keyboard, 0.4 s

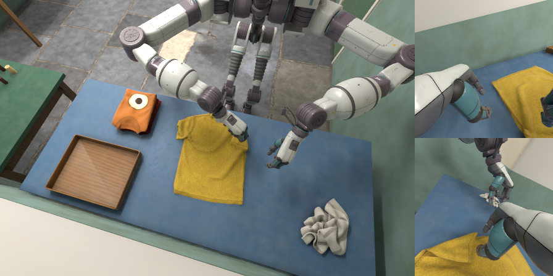R 128 931 413, 15 99 -8, 73 -16 -67, 21, tips 22 29 154, 22 87 155, 9 54 92. L 259 894 285, -35 94 -1, 21 8 97, 21, tips 21 -29 153, 22 -87 155, 9 -54 93. Base. Camera 1053, -2 92 40, 100 2 0

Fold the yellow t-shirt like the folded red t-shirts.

R> d12 s1 q5 j5 x1 L> x1
